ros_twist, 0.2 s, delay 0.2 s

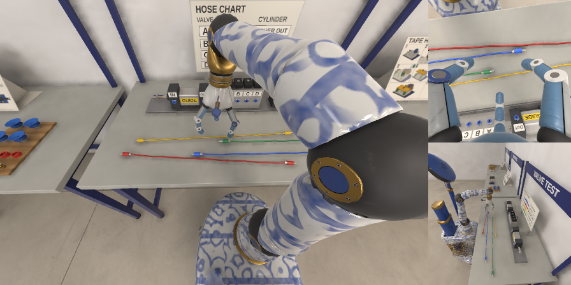R 354 146 151, -12 7 -99, 58 81 -1, 91, tips 0 -58 147, 45 26 147, -45 26 147. Base. Head 0 53. Camera 15 151 505, 61 0 -79, 0 -100 0

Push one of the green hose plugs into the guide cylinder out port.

twist: {linear: {x: 0.016, y: -0.026, z: -0.035}, angular: {x: 0.11, y: 0.12, z: -0.70}}
gripper: {position: 0.060}
thumb: {thumb_x: 0.000, thumb_y: 0.027, thumb_z: 0.000}
index: {index_x: -0.034, index_y: -0.017, index_z: 0.000}
middle: {middle_x: 0.031, middle_y: -0.017, middle_z: 0.000}
cmd_vel: {linear: {x: 0.000, y: 0.000}, angular: {z: 0.00}}
head: {pan: 0.00, tilt: 0.00}
